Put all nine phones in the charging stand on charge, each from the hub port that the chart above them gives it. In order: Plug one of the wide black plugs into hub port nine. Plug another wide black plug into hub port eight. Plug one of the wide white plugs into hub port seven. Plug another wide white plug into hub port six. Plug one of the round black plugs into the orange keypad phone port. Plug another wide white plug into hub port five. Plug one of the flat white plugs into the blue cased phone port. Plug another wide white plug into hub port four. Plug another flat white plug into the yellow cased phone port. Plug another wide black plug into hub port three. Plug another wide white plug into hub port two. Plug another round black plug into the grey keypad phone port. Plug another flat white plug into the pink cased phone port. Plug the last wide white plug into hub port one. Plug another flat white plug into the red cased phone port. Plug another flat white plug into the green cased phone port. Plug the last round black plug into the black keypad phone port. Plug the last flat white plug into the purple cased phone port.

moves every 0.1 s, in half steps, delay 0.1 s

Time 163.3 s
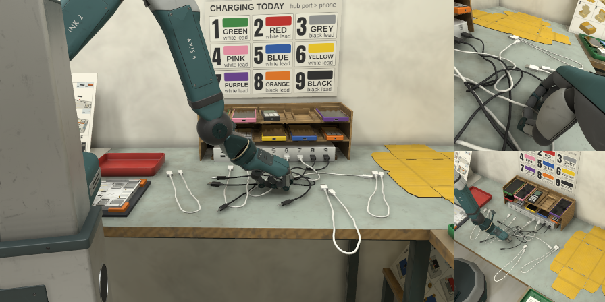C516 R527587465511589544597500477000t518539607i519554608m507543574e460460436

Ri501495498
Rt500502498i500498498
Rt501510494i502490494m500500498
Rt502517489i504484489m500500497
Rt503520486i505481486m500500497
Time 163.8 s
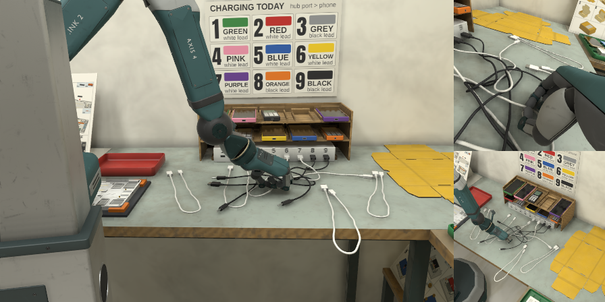C516 R527587465511589544597500477000t518540607i519552608m507543574e460460436

Rt502519486m500500497
Ri504483487m500500497
Rt502518487
Rt501512492i502490493m499500500
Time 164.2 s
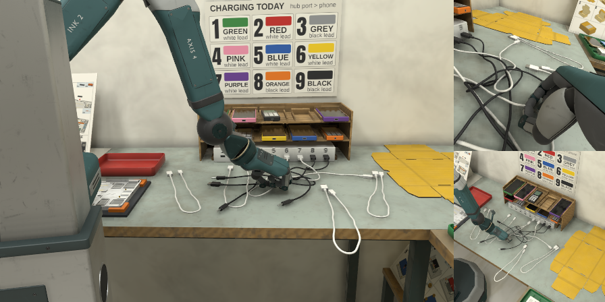C516 R527587465511589544597500477000t519541606i519550607m507543569e460460436

Rt499501498i500501499m500499503
Rt499495500i499508500m500500505
Rt499494501i499509501m500501505
Rt499494501i499508501m500500502
Ri499504501m500500501
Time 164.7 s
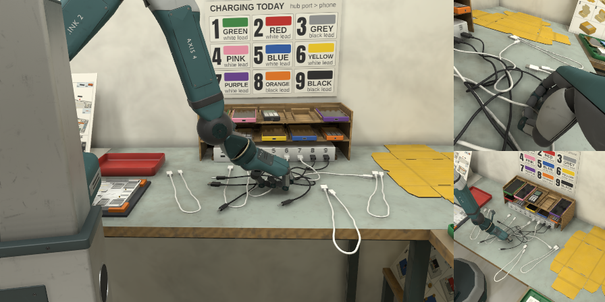C516 R527587465511589544597500477000t518538606i519557607m507543573e460460436

Rt500499500i499500500
Rt500501500i500498500
hold
R501502499
hold
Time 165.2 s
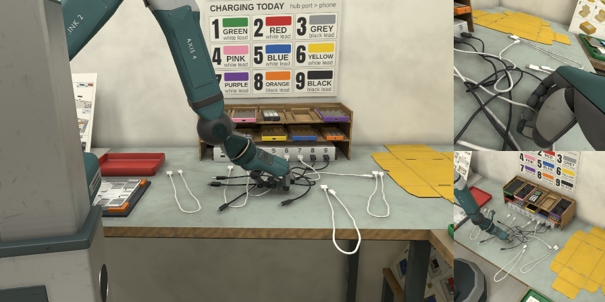C516 R527587465511589544597500477000t518535607i518559608m507543574e460460436

hold
hold
R500500500500500503500t500503500i501495500
R500502500
Rt500503500i501495500
